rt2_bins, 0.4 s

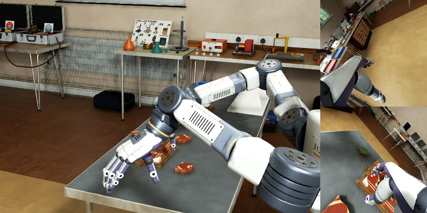R 403 -594 71, -2 -3 -100, 93 -37 -1, 73, tips 15 3 124, 24 91 125, 7 90 125, -10 40 66, -21 39 60. L 619 -88 218, 0 0 -100, -100 0 0, 96, tips 15 12 123, 21 -106 124, 4 -106 125, -13 -107 122, -28 -104 102. Base. Camera 796 766 688, -26 -92 -30, -96 27 2

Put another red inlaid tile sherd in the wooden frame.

0 120 136 127 130 128 73 62 128 128 128 128 128 128 128 128 128 128 128 128 128 128 128 128 128 128 128 128 128 0 128 128 128 128 128 128 128 128 128 128 128 128 128 128 128 128 128 128
